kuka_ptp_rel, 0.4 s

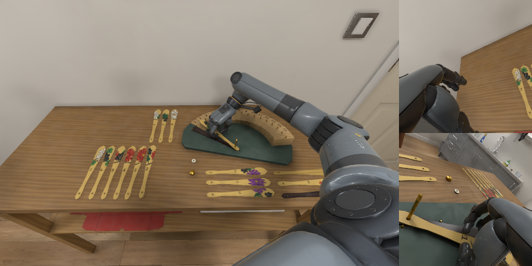R joints 38 61 -34 73 114 -84 -85, 561 -326 23, -1 13 -99, -6 99 13, 5, tips 17 30 107, 25 60 109, 6 44 68, -13 40 60. L joints 24 61 7 129 60 -103 37, 516 320 295, 0 0 -100, -100 0 0, 96, tips 17 13 122, 29 -106 123, 6 -107 125, -18 -107 121. Torso joints 632. Base. Head -25 46. Camera 123 -34 568, 63 -29 -72, -42 -91 0

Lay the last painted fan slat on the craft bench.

R: PTP_REL {A1 0.18, A2 1.89, A3 -1.42, A4 5.18, A5 -3.57, A6 2.12, A7 3.96}
R: GRIP(0.0)
R: SET_middle({middle_x 0.0, middle_y 0.0, middle_z -1.0})
R: SET_ring({ring_x 0.0, ring_y 1.0, ring_z 0.0})
L: PTP_REL {A1 -0.10, A2 -0.01, A3 0.13, A4 0.04, A5 0.03, A6 0.00, A7 -0.04}
